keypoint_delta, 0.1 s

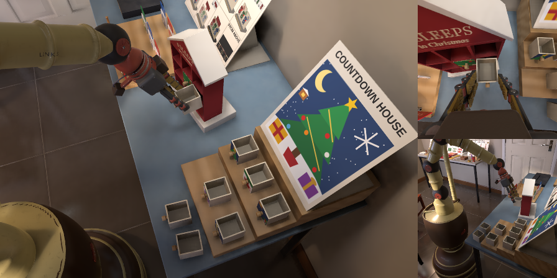R -85 707 557, 43 88 20, 43 -1 -90, 51. Base. Camera 1639, 0 86 51, 100 0 0

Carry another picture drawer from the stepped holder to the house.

R520493504487507489485507510
